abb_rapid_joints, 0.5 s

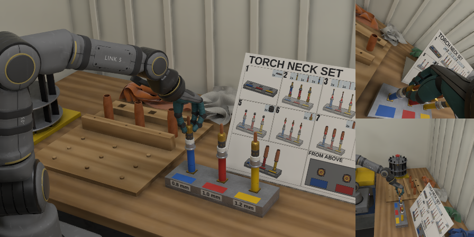R joints -34 -5 -55 116 -9 31 9, 453 -158 153, -1 2 -100, 90 -43 -2, 10, tips 12 27 105, 17 51 106, 3 50 105. Torso joints 469. Base. Camera -610 -789 792, 76 47 -45, 51 -86 -5
MoveAbsJ [-33.8,-4.5,-55.3,115.7,-9.2,31.3,9.0], vmax, fine, tool0;
g_MoveTo 10.2;
Set_thumb [12.1,27.2,104.6];
Set_index [17.3,50.6,105.7];
Set_middle [3.2,49.5,105.0];
Set_torso [469.4];
Set_base [0.0,0.0,0.0];

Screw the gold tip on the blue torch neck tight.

MoveAbsJ [-29.1,16.6,-43.3,97.6,-27.5,66.5,91.5], vmax, fine, tool0;
g_MoveTo 0.0;
Set_thumb [14.5,37.7,101.5];
Set_index [16.7,42.0,102.8];
Set_middle [3.4,47.2,104.0];
Set_base [0.1,0.2,0.0];
